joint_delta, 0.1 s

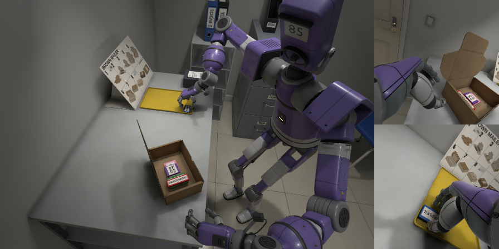R joints 26 102 -41 138 18 -58 111, 346 -386 33, 1 -1 -100, 85 -53 1, 41, tips 17 21 125, 23 77 125, 6 77 125, -10 40 66. L joints 56 42 -9 80 98 -66 0, 574 237 142, -6 -81 -59, -97 17 -14, 40, tips 15 -19 125, 22 -75 125, 4 -74 125, -13 -75 122. Torso joints 421. Base. Camera 740 446 805, -31 -63 -71, -92 39 4

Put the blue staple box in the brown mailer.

R496490498496491496500503t498496500i500500499m500500500r500500500 L499500500500500500499501t500500500i500500500m500501500 B500500500
